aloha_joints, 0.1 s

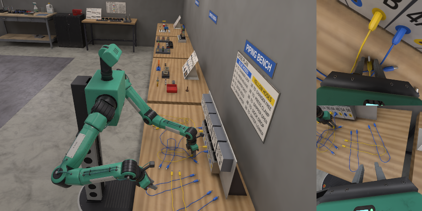R joints -38 47 53 121 83 -78 -30, 383 -555 216, 55 27 -79, 43 -90 0, 33. L joints 42 -16 -35 55 2 -90 56, 675 -79 17, 20 7 -98, 32 -95 0, 28. Torso joints 732. Base. Camera 387 -1402 1184, 1 87 -50, 100 1 3
[0.724, -0.271, -0.617, 0.956, 0.041, -1.569, 0.974, 0.25, -0.663, 0.824, 0.928, 2.106, 1.446, -1.358, -0.521, 0.30, 0.732, 0.000, 0.000, 0.000]

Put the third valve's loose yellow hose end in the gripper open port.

[0.706, -0.271, -0.624, 0.977, 0.034, -1.573, 0.981, 0.25, -0.663, 0.824, 0.929, 2.106, 1.447, -1.358, -0.522, 0.30, 0.732, 0.000, 0.000, 0.000]
